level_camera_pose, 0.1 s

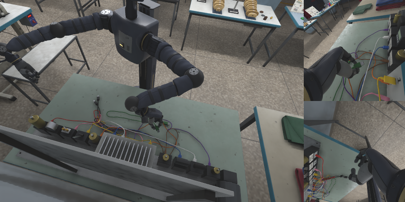R -679 709 619, 84 34 -41, -31 94 15, 10, tips 18 29 107, 18 65 108, 6 43 74, -10 41 66, -22 40 59. L 67 741 341, 13 95 -30, -92 0 -40, 5, tips 15 -32 124, 16 -59 125, 7 -45 63, -10 -43 56, -22 -41 51. Base. Camera 862, 4 82 57, 100 -5 0
R330677405584534459469594515010t500500500i500500500m500500500r500500500l500500500 L517685335513595470408500460005t500500500i500500500m500500500r500500500l500500500 B500500500

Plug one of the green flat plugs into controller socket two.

Rt500500499i500501500 L514683334509595469404500471000t501488497i502512496l501501501
